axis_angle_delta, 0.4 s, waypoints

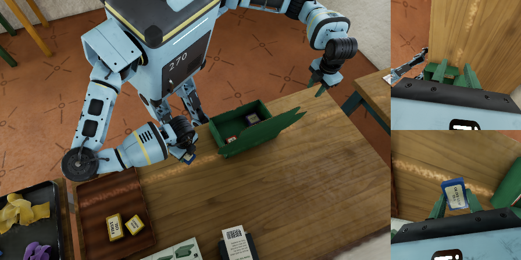R 304 -249 117, 0 0 -100, -9 100 0, 46. L 532 266 229, 0 0 -100, 91 -41 0, 40. Base. Camera 605 -477 999, -35 33 -88, 74 68 -3

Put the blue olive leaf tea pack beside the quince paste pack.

right position: 0.6 14.2 0.8; rotation: 0.03 0.00 -1.00 18.5; gripper: 3.6
left position: 0.0 0.0 0.0
base: 0.0 0.0 0.0
